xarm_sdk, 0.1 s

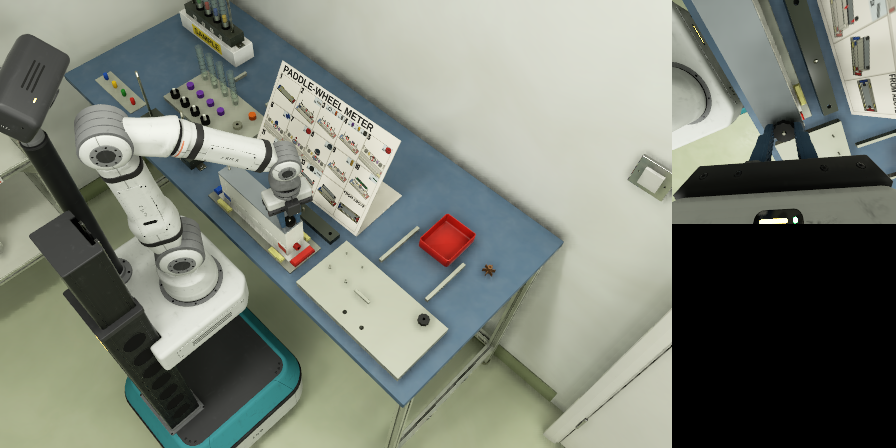R 304 -127 119, 0 0 -100, 95 -32 0, 28. Base. Camera -207 -819 1356, 39 40 -83, 72 -69 0
arm.set_servo_cartesian([304.0, -127.1, 119.0, -180.0, 0.1, 71.3])
arm.set_gripper_position(217)
base.move(0.0, 0.0, 0.0)

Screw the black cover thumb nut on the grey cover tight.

arm.set_servo_cartesian([303.8, -128.3, 118.9, -180.4, 0.2, 42.8])
arm.set_gripper_position(141)
base.move(0.1, 0.1, 0.0)
